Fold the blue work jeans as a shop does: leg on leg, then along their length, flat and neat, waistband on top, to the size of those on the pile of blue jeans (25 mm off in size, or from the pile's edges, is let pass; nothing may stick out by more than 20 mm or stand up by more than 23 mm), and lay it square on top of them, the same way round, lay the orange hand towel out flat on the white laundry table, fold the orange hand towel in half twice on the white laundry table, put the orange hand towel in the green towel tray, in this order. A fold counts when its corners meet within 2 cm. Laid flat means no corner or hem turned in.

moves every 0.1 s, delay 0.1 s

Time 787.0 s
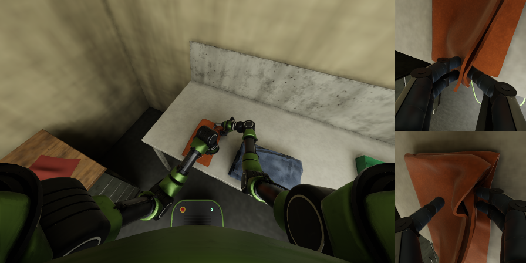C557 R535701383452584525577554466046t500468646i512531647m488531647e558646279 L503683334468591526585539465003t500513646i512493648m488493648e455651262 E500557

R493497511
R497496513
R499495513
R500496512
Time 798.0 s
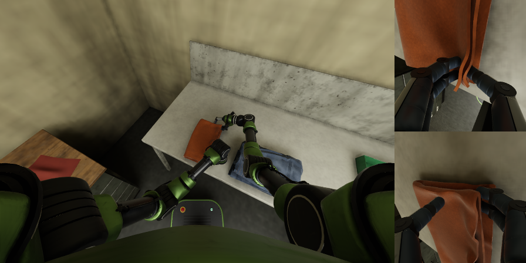C557 R538701395452584526577554465046t500468646i512531647m488531646e561639293 L514702327458587526580549465003t500513646i512493648m488493648e460650262 E500557

Rm500500501 L501503498
hold
hold
hold
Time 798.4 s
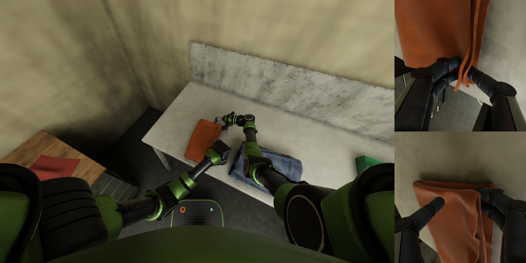C557 R538701395452584526577554465046t500468646i512531647m488531647e561639293 L514703327457586527579550465003t500513646i512493648m488493648e460650262 E500557

L498498500t500478489i500518491m500517491
Ri500501500 L496497500t500483492i500513493m500512493
L495497500t500496497i500499497m500499497
L495497500t500499500i500497499m500496499
Ri500501500 L495497500t500509500i500488499m500488499
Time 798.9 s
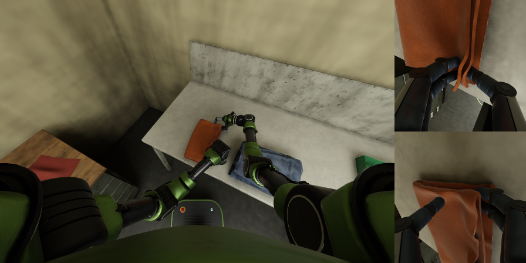C557 R538701395452584526577554465047t500468646i512531647m488531647e561639293 L513702327457586527579550465005t500512645i512491647m488491647e460650262 E500557

L495497501t500505501i500493500m500493500
L494497501t500514499i500486499m500487499
L495496501t500504500i500496500m500496500
L495496501t500509500i500491500m500490500
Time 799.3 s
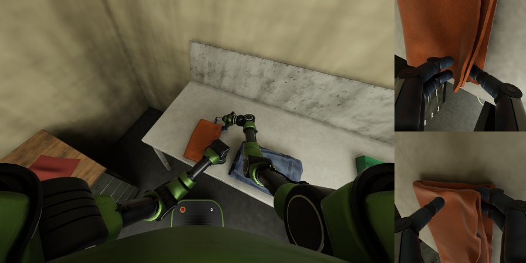C557 R538701395452584526577554465047t500468646i512531647m488531647e561639293 L512702328457586527579550465025t500522646i512480646m488480646e459650262 E500557

L496497501t500508500i500491500m500491500
L496498501500499500500i500492500
hold
Lm500498500
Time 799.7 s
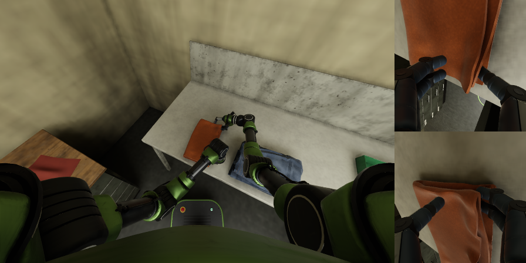C557 R538701395452584526577554465047t500468646i512531647m488531647e561639293 L511701328457586526579550465042t500530645i512471647m488471646e459650262 E500557

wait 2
R501499498 L501499498
R503499497 L504499497
R506499495 L507499495
R509499494 L510499494
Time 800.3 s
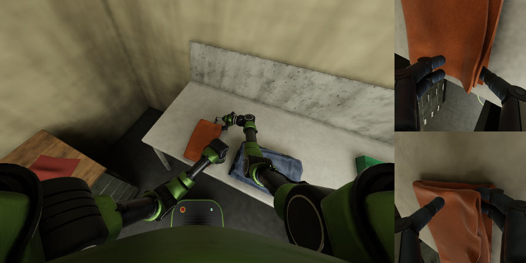C557 R538701395452584526577554465047t500468646i512531647m488531647e561639293 L511701328457586526580550466044t500531645i512470647m488470646e459650262 E500557

R513499493 L513499493
R515498492 L515499492
R517498491501499499500 L517499492
R516497490 L517498491500500499500
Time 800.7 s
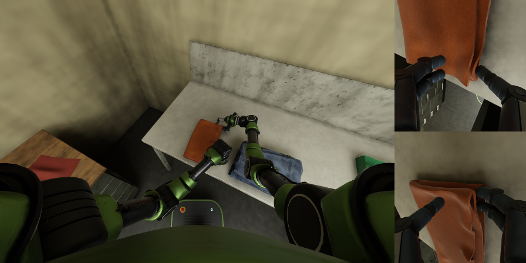C557 R542701393452584526577554465047t500468646i512531647m488531647e562640291 L515701326457586526579550466044t500531645i512470647m488470646e461650262 E500557

R516495490i500499500 L516497491
R515492491 L514494492500500498500
R513488492 L511491493500501498500
R511485493 L507487493501501497500
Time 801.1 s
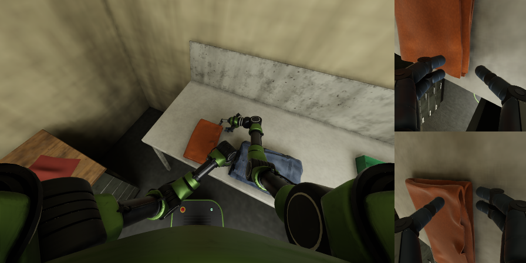C557 R548700390453584526577554467047t500468646i512531647m488531647e563641289 L520700324458587526580549466044t500531645i512470647m488470646e463649263 E500557

R508483494 L504485494501500497500
R507482495 L502485495501500497500
R506483495 L502485496500500497500
R506485496 L502487496500500497500
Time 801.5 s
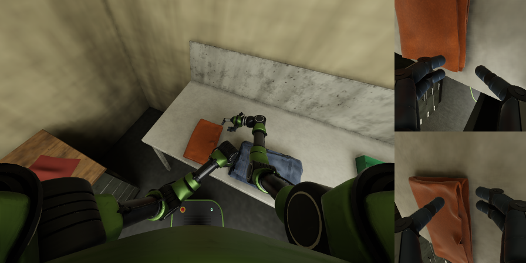C557 R551695388453584526577554467046t500468646i512531647m488531647e564642286 L523696322461588527581547466044t500531645i512470647m488470646e463649262 E500557

R504488497 L501490497
R503490498 L501493498
L500495498500500499500
hold
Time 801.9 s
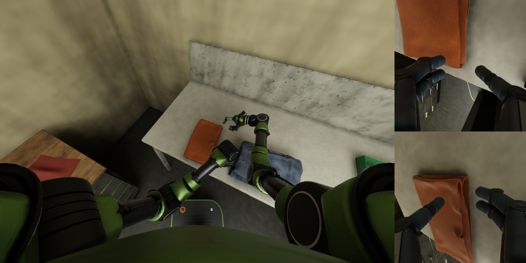C557 R553691388453584526577554467046t500468646i512531647m488531647e565643285 L523692321463589527582545465044t500531645i512470647m488470646e463649262 E500557

hold
hold
L498501500
L497502501
L495503503500500501500
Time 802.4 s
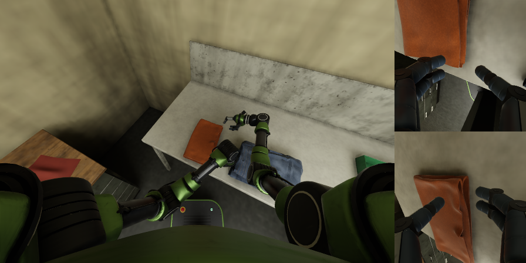C557 R553690388453584526577554467046t500468646i512531647m488531647e565643285 L524692321463589527583544465044t500531645i512470647m488470646e463649262 E500557

L493503503
L491504504500500502500
L490505505500500502500
L490506506500500502500
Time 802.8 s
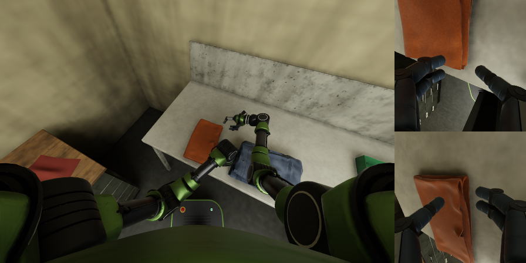C557 R553690388453584526577554467046t500468646i512531647m488531647e565643285 L522693322462589527582545465044t500531645i512470647m488470646e462649262 E500557

L490507506500500502500
L489507506500500502500
L489507506500500502500
L489507506500500502500
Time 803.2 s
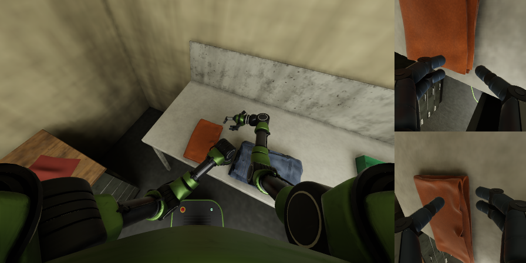C557 R553690388453584526577554467046t500468646i512531647m488531647e565643285 L519695324460588527581547465044t500531645i512470647m488470646e462649262 E500557

L489507506500500502500
L490508505
L491509504500500501500
L493510503
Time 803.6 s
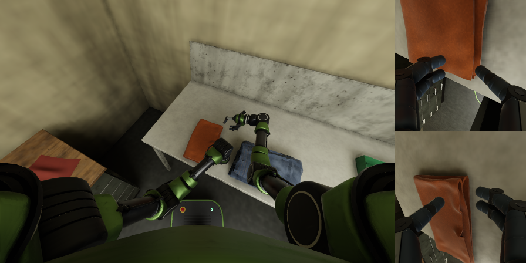C557 R553690388453584526577554467046t500468646i512531647m488531647e565643285 L516698327458587527580549465044t500531645i512470647m488470646e461649263 E500557

L495509502
L496507501
L497505501
L498503500
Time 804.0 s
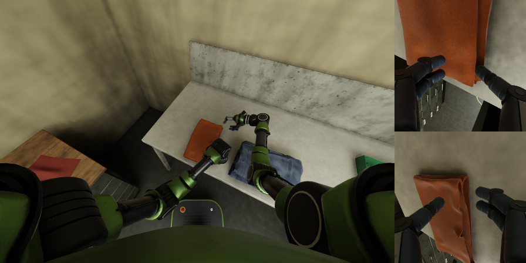C557 R553690388453584526577554467046t500468646i512531647m488531647e565643285 L514701328458587526580549465044t500531645i512470647m488470646e460650263 E500557

hold
hold
L499500499
hold
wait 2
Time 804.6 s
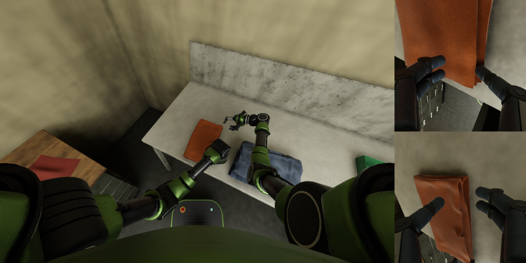C557 R553690388453584526577554467046t500468646i512531647m488531647e565643285 L514702328458587526580549465044t500531645i512470647m488470646e460650263 E500557

hold
L499500499
hold
hold
L499500499
L499501499
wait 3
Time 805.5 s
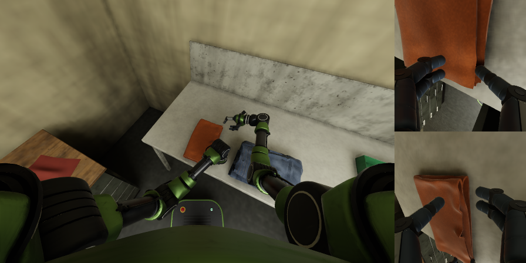C557 R553690388453584526577554467046t500468646i512531647m488531647e565643285 L514703328458587526580549465044t500531645i512470647m488470646e460650263 E500557

L499500499
hold
L498501499
L498501498
L497501497
L497500496
L496500495
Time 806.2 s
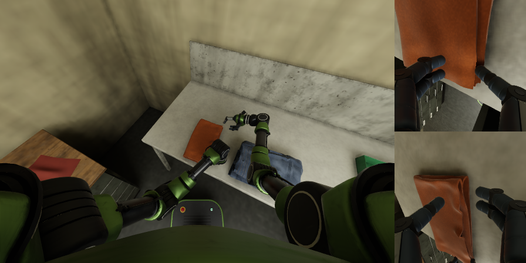C557 R553690388453584526577554467046t500468646i512531647m488531647e565643285 L513703328458587526580549465044t500531645i512470647m488470646e460650262 E500557

hold
L496500496t500500501
L496500496
L496500496
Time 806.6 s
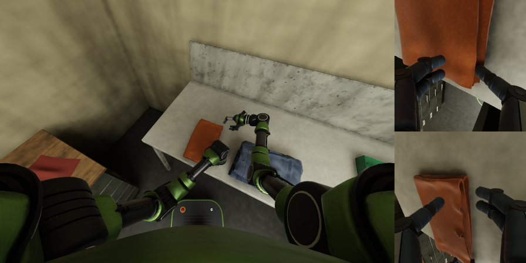C557 R553690388453584526577554467046t500468646i512531647m488531647e565643285 L513703327458587526580549465044t500531645i512470647m488470646e459650261 E500557

hold
Lt500501500
hold
hold
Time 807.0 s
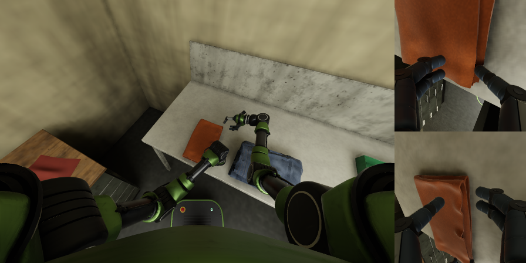C557 R553690388453584526577554467046t500468646i512531647m488531647e565643285 L512703326458587526580549465043t500530646i512470647m488470646e458650261 E500557

L501498498
L502495498
L504492497t500502499
L505490496
L507488495
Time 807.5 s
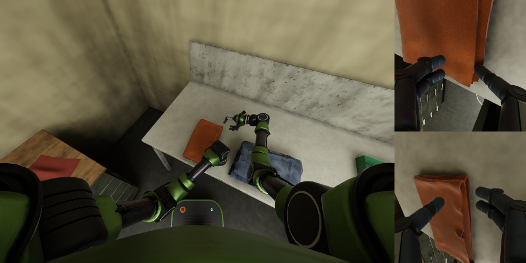C557 R553690388453584526577554467046t500468646i512531647m488531647e565643285 L513702326458587526580549465044t500531645i512470647m488470646e458650261 E500557

L510486494500499499500t500499500
L512485494500499498500
L513485493500500497500
L513486493500500497500
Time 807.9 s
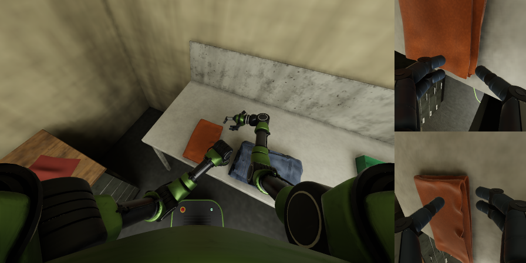C557 R553690388453584526577554467046t500468646i512531647m488531647e565643285 L516697324459587526580548466044t500531645i512470647m488470646e460650261 E500557

L513487494500500497500
L512488494500500497500
L511489495
L508491495500500498500
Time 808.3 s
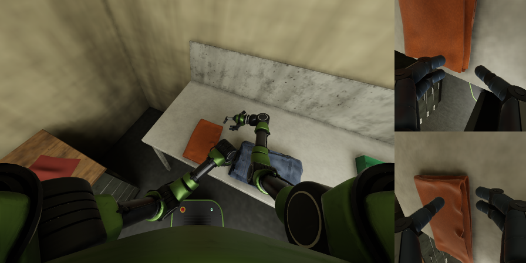C557 R553690388453584526577554467046t500468646i512531647m488531647e565643285 L521693322462589526582546465044t500531645i512470647m488470646e461649262 E500557

L506493496
L503496497
hold
L500499499
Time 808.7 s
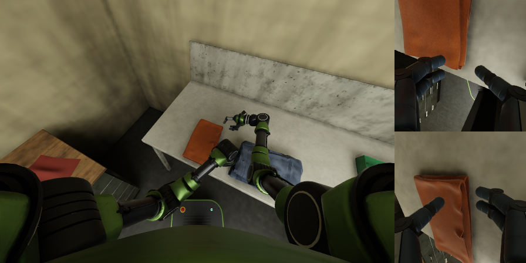C557 R553690388453584526577554467046t500468646i512531647m488531647e565643285 L523692321463589526582545465044t500531645i512470647m488470646e462649262 E500557

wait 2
R498500499 L498500500
R497501499 L497501500
R496504499 L496501501
R495506499 L495502502500500501500
R493508499500500501500 L495502503500500502500
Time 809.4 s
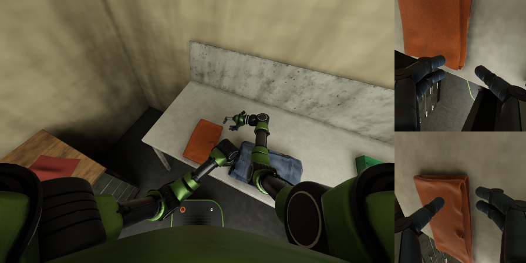C557 R553691388453584526577554467046t500468646i512531647m488531647e564643285 L522692321463589526583545465044t500531645i512470647m488470646e462649262 E500557

R492509498 L494503503
R491510498 L494503504500500502500
R491510498 L494504504500500502500
R491511498 L493504504500500503500
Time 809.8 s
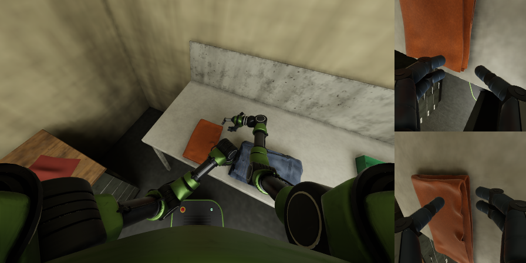C557 R551694387452584526577554467046t500468646i512531647m488531647e564643285 L521693323461588526582546465044t500531645i512470647m488470646e462649262 E500557

R490511498499500500500 L493504503
R490510499 L491505503500500502500
R490509500 L490506504
R490509502 L488507504
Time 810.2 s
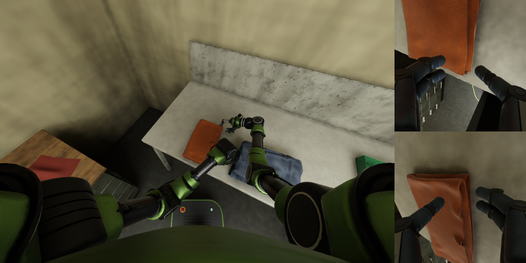C557 R548698387452584525577554466046t500468646i512531647m488531647e563643286 L519694324459587526580548465044t500531645i512470647m488470646e462649263 E500557

R490508503 L488507504
R490507504 L488507503
R490506504 L489508502
R489504504 L490508502
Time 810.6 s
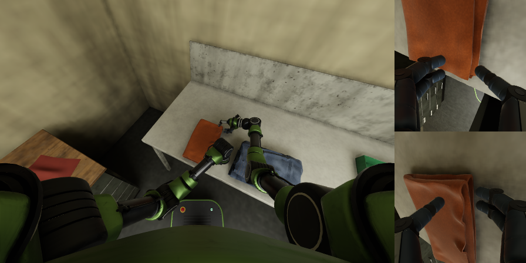C557 R545701388452584525577554466046t500468646i512531647m488531647e562642287 L515697326458587526580549465044t500531645i512470647m488470646e461650262 E500557

R488502504 L492508501
R488501504 L494507501
R489500504 L496506501
R491500503 L497505501
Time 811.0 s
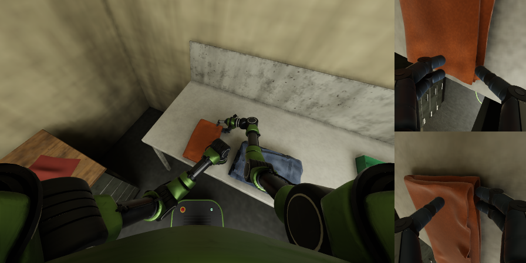C557 R541702390452584525577554466046t500468646i512531647m488531647e562641289 L513700327458587526580549465044t500531645i512470647m488470646e459650262 E500557

R493499502 L498504500
R495499501
R497499500
hold
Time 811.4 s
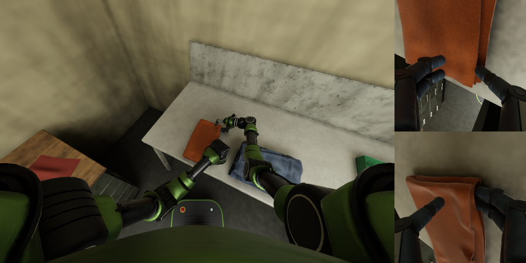C557 R539703391452584525577554466046t500468646i512531647m488531647e561641290 L512701327458587526580549465044t500531645i512470647m488470646e459650262 E500557

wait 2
R499500499
R499501499
R499502499
R499502499
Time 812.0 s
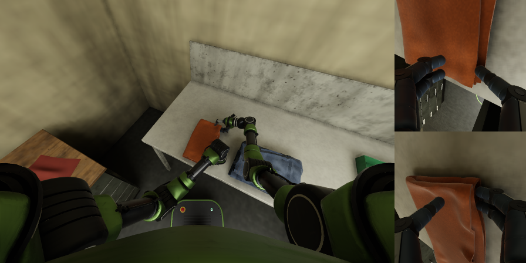C557 R539703391452584525577554466046t500468646i512531647m488531647e561641290 L512701327458587526580549465044t500531645i512470647m488470646e459650262 E500557

R499502499m500500499
Ri500501500
Rm500501500
hold
hold
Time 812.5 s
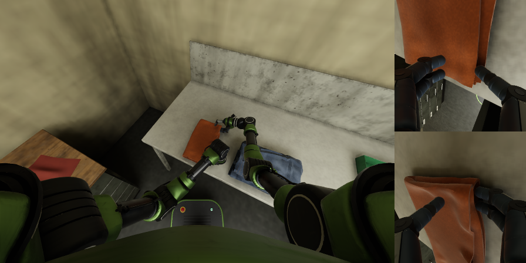C557 R539704392452584525577554466045t500468646i512530646m488530646e561641290 L512701327458587526580549465044t500531645i512470647m488470646e459650262 E500557

R499501499i500502501m500502501
Ri500503501
hold
Rm500503501
hold
Ri500504500
hold
Ri500504501m500504502
Ri500504501m500504501
Rm500504501 L499500499
Ri500504501
L499501500
Rm500505501
hold
L499500499
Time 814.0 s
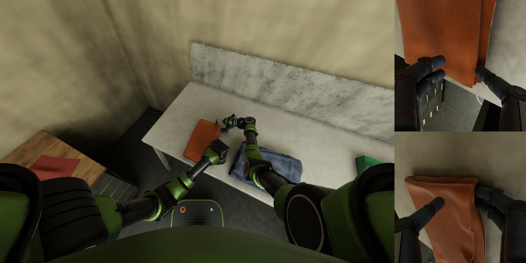C557 R539703392452584525577554466046t500468646i512531646m488530647e561640291 L512702327458587526580549465044t500531645i512470647m488470646e459650262 E500557

Rm500505501 L499500499
Ri500505501 L499501499
hold
Rm500506501
L499501499
R499501499 L498501498
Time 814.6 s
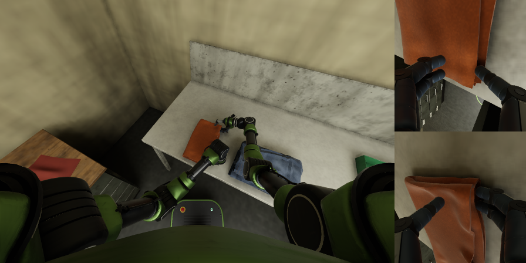C557 R539703392452584525577554466046t500468646i512531647m488530647e561640291 L512702327458587526580549465044t500531645i512470647m488470646e459650262 E500557

L497501497t500501500
L497500496
Rm500506501 L497500495t500501501
L497500495
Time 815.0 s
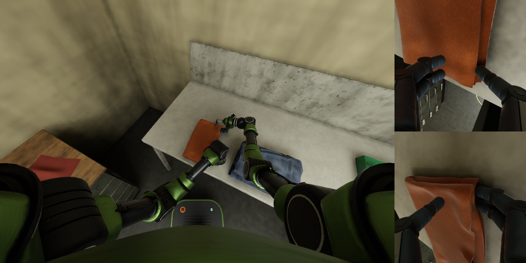C557 R539703392452584525577554466046t500468646i512531647m488531647e561640291 L512702327458587526580549465044t500531645i512470647m488470646e458650261 E500557

L496501496
L496501496
hold
hold
